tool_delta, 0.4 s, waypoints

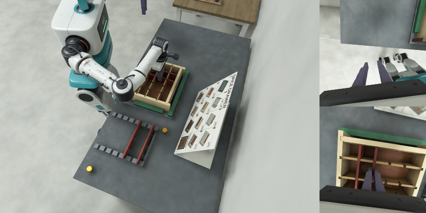R 5 953 755, 0 100 -1, -35 0 -94, 7. L -100 825 1217, 0 100 0, -13 0 -99, 34. Base. Camera 1021, 0 86 51, 100 0 0

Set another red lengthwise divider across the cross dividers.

R500500500500500500513 B500500500
